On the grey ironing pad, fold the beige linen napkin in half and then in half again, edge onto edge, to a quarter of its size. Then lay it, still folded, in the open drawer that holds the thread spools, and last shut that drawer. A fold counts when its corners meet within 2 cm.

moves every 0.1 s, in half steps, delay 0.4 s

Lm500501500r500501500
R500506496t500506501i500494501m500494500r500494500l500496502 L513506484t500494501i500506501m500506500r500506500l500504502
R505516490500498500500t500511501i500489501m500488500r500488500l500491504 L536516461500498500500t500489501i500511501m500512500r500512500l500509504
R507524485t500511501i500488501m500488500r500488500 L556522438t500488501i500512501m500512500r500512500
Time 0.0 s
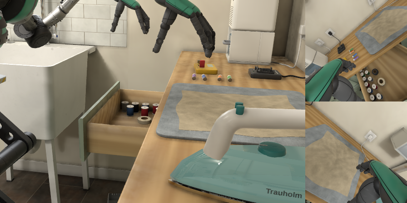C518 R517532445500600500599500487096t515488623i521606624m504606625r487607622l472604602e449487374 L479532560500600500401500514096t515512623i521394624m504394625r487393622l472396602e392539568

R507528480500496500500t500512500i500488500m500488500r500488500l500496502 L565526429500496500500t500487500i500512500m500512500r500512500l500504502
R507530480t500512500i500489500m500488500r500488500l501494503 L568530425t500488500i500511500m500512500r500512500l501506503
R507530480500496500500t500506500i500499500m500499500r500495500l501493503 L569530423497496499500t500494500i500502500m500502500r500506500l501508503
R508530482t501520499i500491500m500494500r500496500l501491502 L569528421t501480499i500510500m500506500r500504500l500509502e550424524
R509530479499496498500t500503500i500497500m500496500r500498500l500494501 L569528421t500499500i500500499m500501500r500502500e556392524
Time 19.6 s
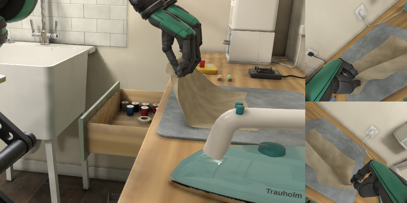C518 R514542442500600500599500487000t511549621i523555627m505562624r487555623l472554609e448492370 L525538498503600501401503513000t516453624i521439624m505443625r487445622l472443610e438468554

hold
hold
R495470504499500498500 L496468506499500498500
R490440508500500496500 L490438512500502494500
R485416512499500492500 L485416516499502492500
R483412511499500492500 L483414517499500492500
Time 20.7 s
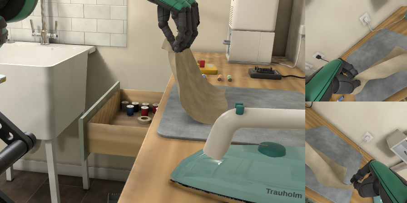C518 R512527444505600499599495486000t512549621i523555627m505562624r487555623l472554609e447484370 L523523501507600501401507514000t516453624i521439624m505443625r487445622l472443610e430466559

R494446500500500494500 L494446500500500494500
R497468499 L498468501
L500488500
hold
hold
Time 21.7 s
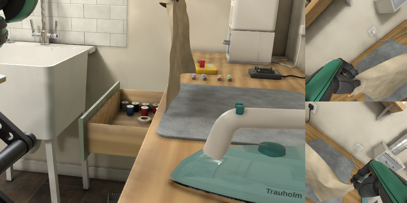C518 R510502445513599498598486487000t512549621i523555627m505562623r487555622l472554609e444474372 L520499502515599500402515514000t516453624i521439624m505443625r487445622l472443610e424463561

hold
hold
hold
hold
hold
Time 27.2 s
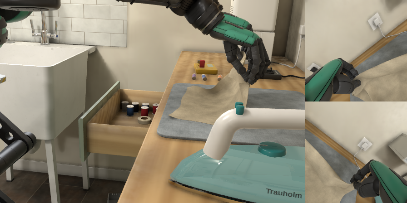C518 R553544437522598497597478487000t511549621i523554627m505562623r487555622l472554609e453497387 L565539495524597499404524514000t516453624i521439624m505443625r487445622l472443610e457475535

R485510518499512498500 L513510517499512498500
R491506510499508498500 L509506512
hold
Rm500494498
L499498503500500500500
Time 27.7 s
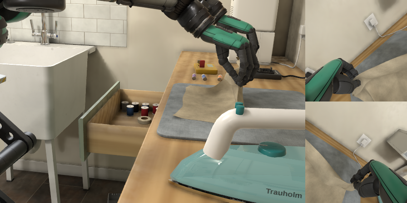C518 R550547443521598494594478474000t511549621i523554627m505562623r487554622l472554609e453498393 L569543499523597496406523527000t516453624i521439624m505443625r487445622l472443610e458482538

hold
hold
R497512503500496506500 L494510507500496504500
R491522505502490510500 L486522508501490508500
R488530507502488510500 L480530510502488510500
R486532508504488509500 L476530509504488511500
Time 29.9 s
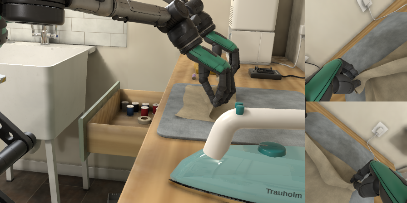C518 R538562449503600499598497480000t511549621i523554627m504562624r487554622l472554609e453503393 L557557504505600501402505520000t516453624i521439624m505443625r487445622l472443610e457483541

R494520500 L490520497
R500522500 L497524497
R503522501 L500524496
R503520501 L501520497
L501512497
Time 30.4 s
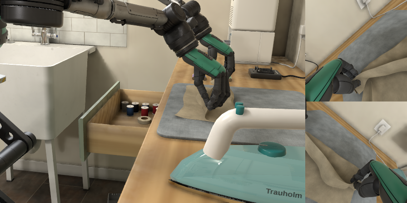C518 R535564450500600500598500481000t511549621i523554627m504562624r487554622l472554609e453504391 L553560505502600501402502519000t516453623i521439624m505443625r487445622l472443610e456482542

R500504500
hold
hold
hold
L500500500
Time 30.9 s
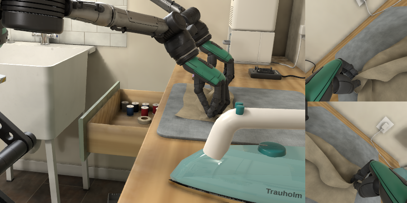C518 R536569450500600500598500481000t511549621i523554627m504562623r487554622l472554609e453506392 L553565504502600501402502519000t516453624i521439624m505442625r487445622l472443610e457484541

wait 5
R506500498 L500500500
R514500497 L502500499
R519500495e502510516 L504500500
R519498495e502514516 L504500500
R519498493e500514513
R515500494500500500500e501512515 L503498501
R509502496
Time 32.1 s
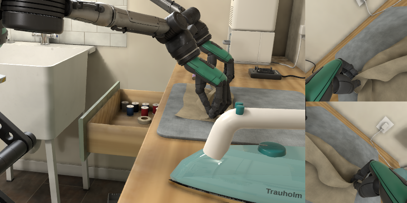C518 R537569449500600500598500481000t511549621i523554627m504562623r487554622l472554609e453507393 L553564504502600501402502519000t516453623i521439624m505442625r487445622l472443610e457484541

L502500499
hold
L500500500
hold
hold
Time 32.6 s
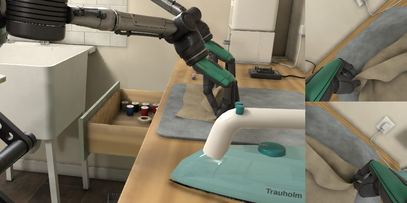C518 R541569448499600500598501481000t511549621i523554627m504562624r487554622l472554609e453510397 L554564504502600501402502519000t516453623i521439624m505442625r487445622l472443610e458485541

hold
Rt509530482
Rt507519490i497481492m500498499r500503500l500505501 Lt503476486i500511496m500507497r500495500l500496500
Rt505493500i498502498m500507501r500509500l498513501 Lt500503498i500497500m499493499r500490500l499488501
Rt505472504i500519499m500513502r500520500l500517501 Lt499526501i500487501m500486500r500480500l500486500
Rt507468504i502520499m500513501r501514499l501518499 Lt499530501i500484501m500484500r500484500l500485499
Rt503474502i501519499r501510499l502510499 Li500488501m500487500r500489500l501491499
Rt500490500i500507499m500503500r500505499l501506499 Lt500510500i500496500m500494500l501494499
Rt499498500i500502500 Lt500502500r500499500
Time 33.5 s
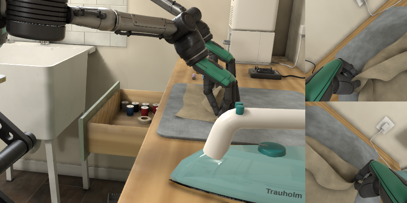C518 R541569448500600500598500481000t509548620i519555627m504564624r486560623l471560610e453510397 L554564504502600501402502519000t516454623i521439624m504441625r487440622l472437610e458485541

R500498500
Rt500501500
hold
hold
hold
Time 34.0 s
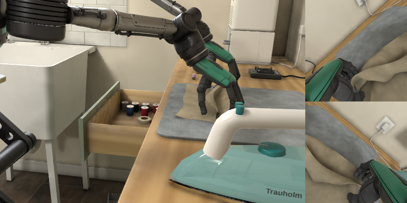C518 R541569448500600500598500481045t515517624i521576625m504577625r487577621l473578609e453510397 L554564504502600501402502519044t515483624i521424625m504424625r487423622l473422609e458485541

hold
R498498501 L500498500
R496490501498500494500 L496490501500500496500
R494478500498500488500 L492478501498500490500
R492470501497500486500 L489472500497500486500
R490470502497500486500 L489472500496500484500
R491472504496500484500 L489472500496500484500
R491472504496500484500 L489472500497502486500
R492470501496500484500 L490472502497502486500
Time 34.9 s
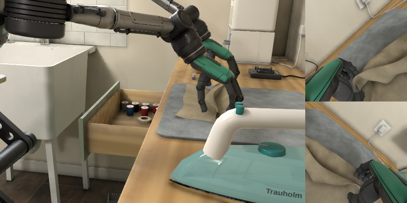C518 R541566448505600499598495481044t515517624i521576625m504577625r487577621l473578609e453508394 L554562504507600500402506519044t515483624i521424625m504423625r487423622l473422609e456483542

R492470501498500484500 L489472500496500484500
R492470501498500484500 L489472500496500484500e478500527
R491474504497500486500 L489472500497500486500e476502528
R494482502 L494482502498500490500e484502519
R498492501499500496500 L498492501499500496500e494500507
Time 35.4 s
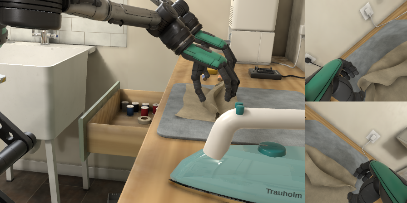C518 R539559449517598496597482481044t515517624i521576625m504577625r487577621l473578609e453505389 L552555504519598498404519519044t515483624i521424625m504423625r487423622l473422609e451478547

hold
hold
R502504516500488496500 L506504498500500494500
R504506533501474491500 L513508495498500488500
R505508543501466487500 L518510496496500484500
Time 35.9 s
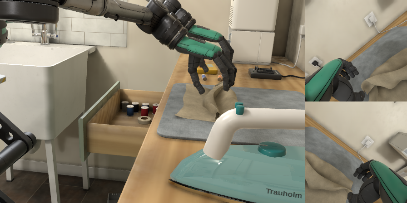C518 R538554449527596495594473482044t515517624i521576625m504577625r487577621l473578609e453502386 L550550505529596495406529519044t515483624i521424625m504423625r487423622l473422609e447478552

R505506543501466487500 L518508497496500484500
R505508543503466486500 L518508497498500484500
R505506541503466486500 L516506496498500484500e502536506
R505508541501466487500 L515508494496500484500e503530503
R507508540501466487500 L516512496496498484500e506532500
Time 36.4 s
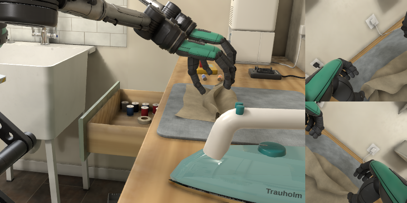C518 R539555456534594500594466499044t515517624i521576625m504577625r487577621l473578609e453503385 L553551503537593494409537518044t515483624i521424625m504423625r487423622l473422609e447483554

R507512540503466486500 L514524497498500488500
R508514538503468486500 L512528498
R509530531501478491500 L507530497499500498500
R510542522 L506528498
R509542514 L504522500
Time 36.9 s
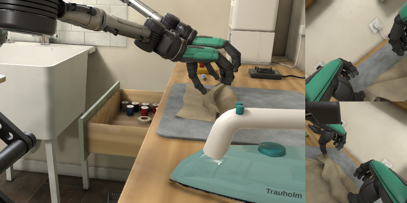C518 R541557466542590512587456523044t515517624i521576625m504577625r487577621l473578609e453506385 L558553502548588492414548517044t515483624i521424625m504423625r487423622l473422609e448492555

R508532510 L503516501
R504518505
L499502498
hold
hold
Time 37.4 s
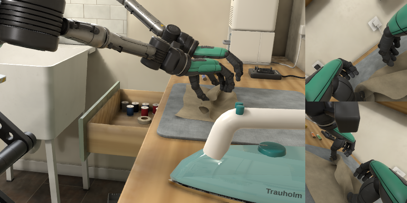C518 R543566474545587520579451536044t515517624i521576625m504577625r487577621l473578609e452513390 L561561502550586491416551517044t515483624i521424625m504423625r487423622l473422609e452493551

Rt501498501
hold
Rt501497501
hold
Rt502496500
L501502502
hold
L500502500
Rt502496501
L500502500
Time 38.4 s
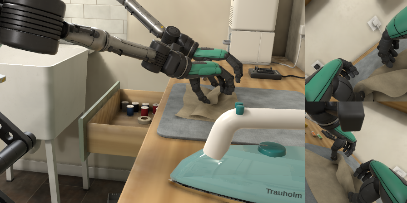C518 R544567475545587520579451536042t514519624i521576625m504577625r487577621l473578609e452514391 L560561502550586491416551517044t515483624i521424625m504423625r487423622l473422609e453493550

Rt502495501
hold
Rt502495500
L500500500
Rt502495500
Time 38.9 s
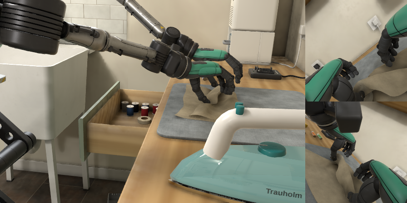C518 R544567474545587520579451536043t515519625i521576625m504577625r487577621l473578609e452514392 L560562502550586491416551517044t515483624i521424625m504423625r487423622l473422609e453493550

hold
Rt502495500 L500500500
hold
L500502500
R500502500t501495501
L500502500
Rt501495501
R499504498
hold
R497504499 L497502503
R492502501500504500500 L491502510
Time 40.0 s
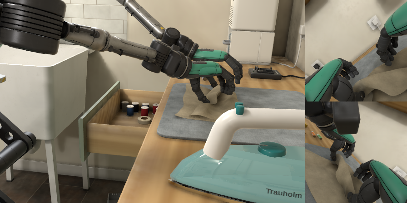C518 R544566475545587520579451536044t515517624i521576625m504577625r487577621l473578609e452514392 L560562502550586491416551517044t515483624i521424625m504423625r487423622l473422609e453493550

R488502502501506502500 L485500516
R485504506501506502500 L482500520
R484502504499506503500 L481500518
R484502504499506503500 L481502518
R486502503t501495500 L480502516
R486504503501506502500 L478502517
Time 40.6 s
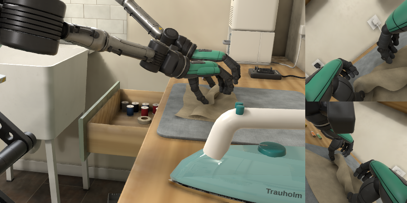C518 R543567475545587519580451534044t515517625i521576625m504577625r487577621l473578609e452514391 L559563504550586491416551517044t515483624i521424625m504423625r487423622l473422609e451493552

R484504504501506502500 L478502517
R482502504499506503500 L478502515
R484502504499506503500 L480500516
R485502506499506503500 L480500516
R485502506501506502500 L480502516
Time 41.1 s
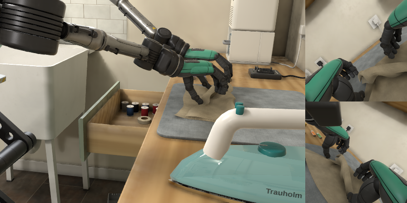C518 R539567475545588517582452531044t515517624i521576625m504577625r487577621l473578609e452514391 L554563508551586492416551517044t515483624i521424625m504423625r487423622l473422609e447493557

R484502504501506502500 L481502518
R484502504499506503500 L481502518
R484502504499506503500 L479502519
R486502503 L482502515
R492502501 L490500508
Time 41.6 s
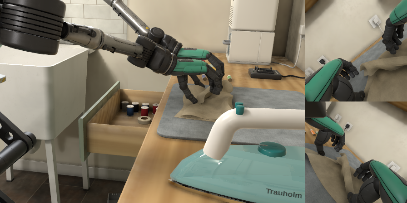C518 R536567476544589514584454527044t515517624i521576625m504577625r487577621l473578609e452514391 L549564512550586492416551517044t515483624i521424625m504423625r487423622l473422609e442494561

hold
Rt500496500
hold
L503492497499504498500
Rt500496501 L510470488499512496500e503484497
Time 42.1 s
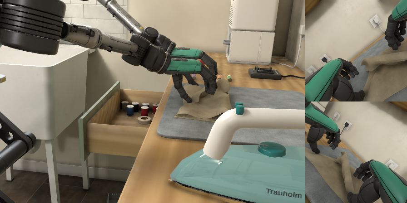C518 R533567477543589512586455524044t515517624i521576625m504577625r487577621l473578609e452514391 L544564516550586492416551517043t515482624i521424625m504423625r487423622l473422609e437495565

L519456476499516496500e513470489
L531458463499512498500e527468475
L538476454e543474460
R500502500 L542484448
L542494452
L540508464
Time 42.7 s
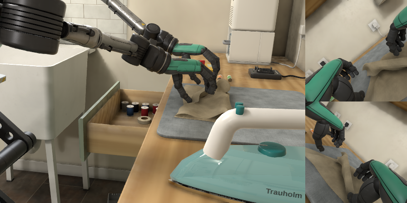C518 R533567477543589512586455524044t515517625i521576625m504577625r487577621l473578609e452514392 L546559514551585488418553522044t515483624i521424625m504423625r487423622l473422609e438492564

Rt501496500 L535522478e535510463
L526530490e526516473
L516526498e516520485
L507516502e505512496
hold
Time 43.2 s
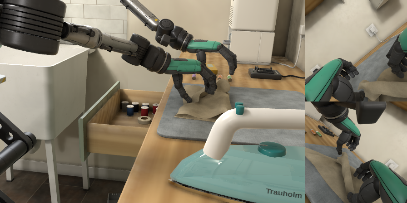C518 R533567477543589512586455524044t515517625i521576625m504577625r487577621l473578609e452514392 L556556502551585486419553524044t515483624i521424625m504423625r487423622l473422609e449488554

hold
hold
hold
hold
hold
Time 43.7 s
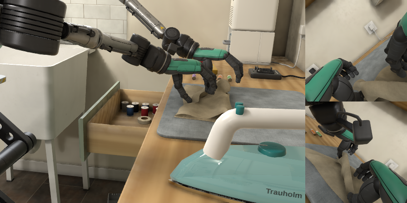C518 R532567477543589512586455524044t515517624i521576625m504577625r487577621l473578609e452514391 L560561501551585486419553524044t515483624i521424625m504423625r487423622l473422609e453491550

L500502500
L502504499
L502506499
hold
L500504500
L501504502e504498494
L501506502e505494492
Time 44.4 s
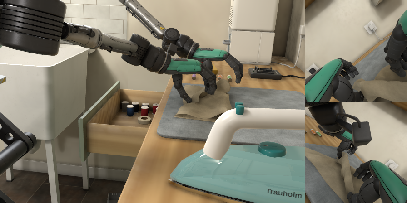C518 R533567477543589512586455524044t515517624i521576625m504577625r487577621l473578609e452514391 L561562501551585486419553524044t515483624i521424625m504423625r487423622l473422609e453492550

L502504499
Rt501497500 L500508500
L500504500
L501506502
L500506500
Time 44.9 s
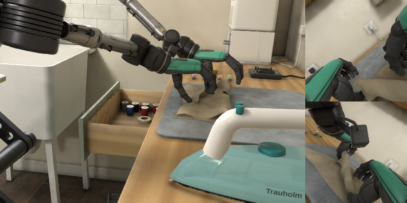C518 R533567477543589512586455524044t515517624i521576625m504577625r487577621l473578609e452514392 L561563501551585486419553524044t515483624i521424625m504423625r487423622l473422609e453491549

L502508499
R500500500 L500500500
L500498500
hold
hold
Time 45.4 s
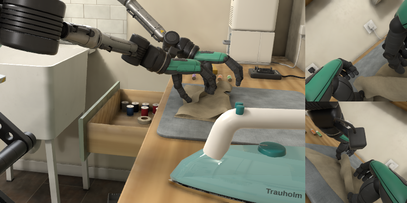C518 R532567477543589512586455524044t515517624i521576625m504577625r487577621l473578609e452514392 L561564501551585486419553524043t515482624i521424625m504423625r487423622l473422609e454492548

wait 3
R500500500 L500502500
hold
L500504500
Rt501497501 Lt501501501
Lt501502501
hold
Rt501498500
L498504501
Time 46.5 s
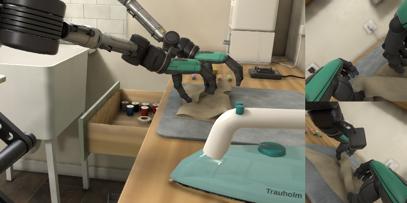C518 R532567477543589512586455524044t515517624i521576625m504577625r487577621l473578609e452514392 L561564501551585486419553524043t515482624i521424625m504423625r487423622l473422609e454492548

L488504502t501503500
L482504504
L479504506t501504500
L479502508t501505500
Rt500498500 L480502510
L480504510t500506500
L481504511
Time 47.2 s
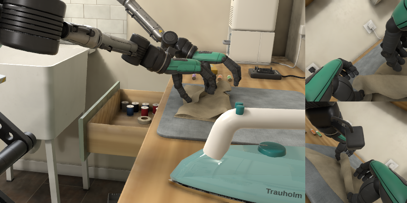C518 R532567477543589512586455524044t515517625i521576625m504577625r487577621l473578609e452514391 L559564501551585486419553524042t515480624i521424625m504423625r487423622l473422609e453492550

L482504513t499506501
L482504513t498507501
L482504513t498508501
L482504513
Rt500499500 L482504515t498509500
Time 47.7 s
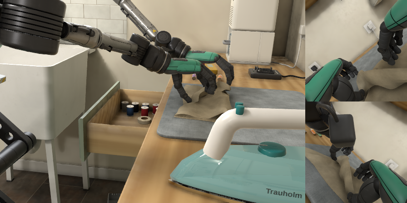C518 R532567477543589512586455524044t515517624i521576625m504577625r487577621l473578609e452514392 L555564503551585486419553524042t517480624i521424625m504423625r487423622l473422609e449491554

L483504517
L485504518t497510500
L485504518t497509501
L485506516
L483506517
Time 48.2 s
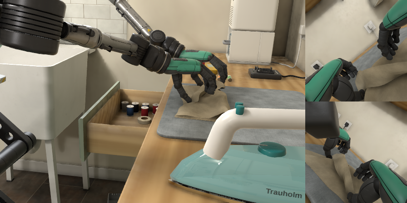C518 R532567477543589512586455524044t515517624i521576625m504577625r487577621l473578609e452514392 L550564506551585486419553524042t516480624i521424625m504423625r487423622l473422609e445491558

L487506516
Lt497510500
Rt499499500
Lt497511500
hold
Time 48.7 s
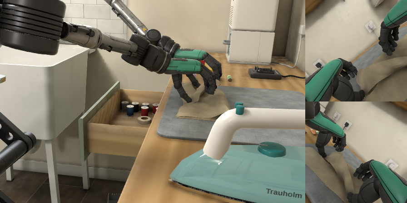C518 R532567477543589512586455524044t515517624i521576625m504577625r487577621l473578609e452514392 L546564511551585486419553524042t516481624i521424625m504423625r487423622l473422609e441492562

Lt496511500
L497502503t496516500i500496500m500496500r500496500l500496500
L499488503t496519499i500493500m500494500r500493500l500493500
L500474500501500504500t497519499
L504466500502500510500t498514498m500497500
L509462501504500518500t501500500
L512466504507502525500t503491501
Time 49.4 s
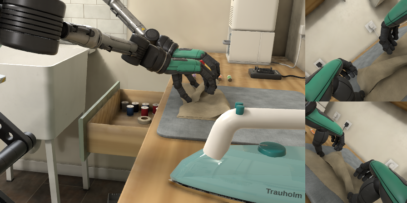C518 R532567477543589512586455524044t515517624i521576625m504577625r487577621l473578609e452514392 L545564511551585486419553524044t515482624i521424625m504423625r487423622l473421609e440492562

L514468508509500529500t503489501
L512470510509500531500
L512472510510500526500
L507482506506500515500t500498500
hold
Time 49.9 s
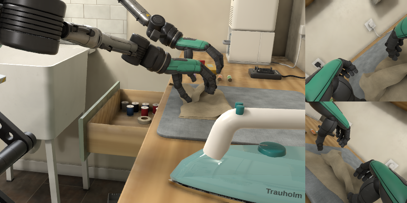C518 R532567477543589512586455524044t515517624i521576625m504577625r487577621l473578609e452514392 L546557513541591489413543526065t513497624i521417625m504417625r487417622l473415609e442479557

L499500503
hold
R502496499499498503500t500495500i500504500m500504500r500504500l500505500 L501500497499500498500t500504500i500496500m500496500r500496500l500496500
R502482499495490515500t501488500i500510500m500509500r500510500l500510500 L501500491496504491500t500508500i500492500m500492500r500492500l500493499
R505472502492482524500t501485500i500510500m500509500r500510500l501507500 L501500487496508482500
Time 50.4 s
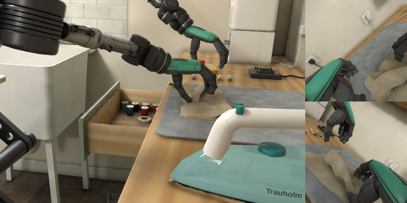C518 R533567477543589512586455524044t515517624i521576625m504577625r487577621l473578609e452514392 L548551515525597494407526527058t515490624i521417625m504417625r487417622l473415609e447465543

R509476507490480530500t500491500m500506500 L501500487494510479500l500498500
R510490515488482530500t500499500l500502500e503480537 L501500485492510479500l500499500
R511498519486482531500e499502554 L501500487492508478500
R511506517484482532500e496514570 L503502486492508479500
R513508517486482531500 L503510486494508483500
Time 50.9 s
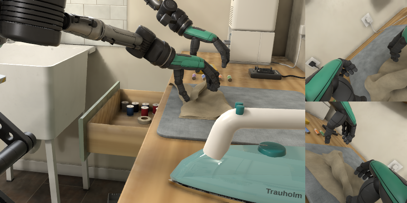C518 R533564477534593511588464531063t515507624i521585625m504585625r487585621l473587609e453510392 L548551513530595491410532529071t515496624i521410625m504410625r487410622l473408608e445469548

R506516515489486528500t500501500 L503518490495506487500
R501524508493492515500 L500522496
R499528503 L499520498499500496500
R501522497
R501512497
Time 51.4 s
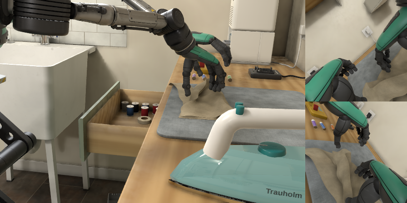C518 R535564481506600503588493547066t515506624i521587625m504587625r487588621l473589609e452509407 L549552508545588483419548534073t515497624i521409625m504409625r487409622l473407608e441486561

hold
hold
hold
hold
Rr501502501
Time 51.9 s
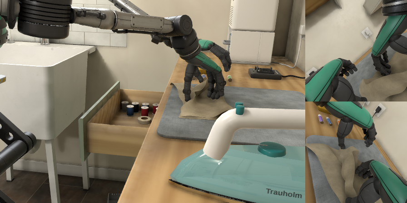C518 R535569482500600500586500551066t515506624i521587625m504587625r487587621l473589609e450511416 L550556508548586482421551534073t515497624i521409625m504409625r487409622l473407608e440493562

R499504498
R499506498r500503501
hold
hold
R500506500r500504500
hold
